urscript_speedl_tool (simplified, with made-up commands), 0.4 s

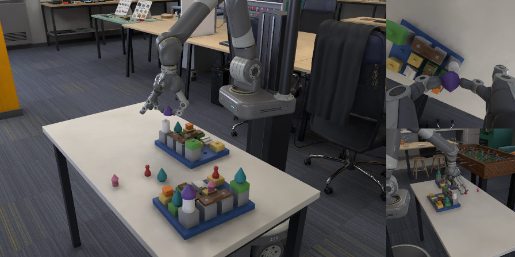R -101 531 1308, -4 100 2, -92 -4 38, 37, tips 0 -31 158, 30 105 172, 0 28 160, -30 100 174. Base. Camera 684, 0 42 91, 100 0 0

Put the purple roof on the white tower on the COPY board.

speedl(in_tool([-0.004, 0.026, 0.046, 0.00, 0.00, 0.00]), a=5)
rq_move(218)
set_thumb([0.000, 0.000, 0.000])
set_index([0.000, 0.000, 0.000])
set_middle([0.000, 0.000, 0.000])
set_ring([0.000, 0.000, 0.000])
set_base([0.000, 0.000, 0.000])
